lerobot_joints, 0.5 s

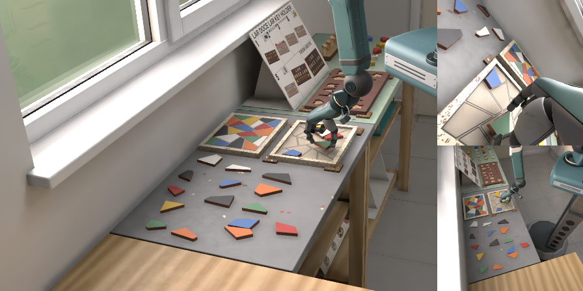R joints -25 73 117 -49 -17, 448 182 40, 12 -14 -98, 78 62 1, 31, tips 15 15 125, 16 78 125, 7 43 69. Torso joints 816. Base. Camera -1030 974 866, 85 -28 -44, -34 -94 -8
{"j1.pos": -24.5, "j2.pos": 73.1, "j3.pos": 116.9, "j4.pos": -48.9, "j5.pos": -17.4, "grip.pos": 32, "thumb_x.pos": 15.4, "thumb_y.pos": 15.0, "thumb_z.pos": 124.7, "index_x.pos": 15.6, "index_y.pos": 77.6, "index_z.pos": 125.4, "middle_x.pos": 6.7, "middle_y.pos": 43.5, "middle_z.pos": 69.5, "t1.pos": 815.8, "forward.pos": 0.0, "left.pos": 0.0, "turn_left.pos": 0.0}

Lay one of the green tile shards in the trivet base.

{"j1.pos": -24.6, "j2.pos": 74.2, "j3.pos": 116.2, "j4.pos": -49.3, "j5.pos": -17.0, "grip.pos": 16, "thumb_x.pos": 15.7, "thumb_y.pos": 18.3, "thumb_z.pos": 124.5, "index_x.pos": 15.0, "index_y.pos": 74.4, "index_z.pos": 125.0, "middle_x.pos": 6.7, "middle_y.pos": 43.5, "middle_z.pos": 69.4, "t1.pos": 815.8, "forward.pos": 0.1, "left.pos": 0.0, "turn_left.pos": 0.0}
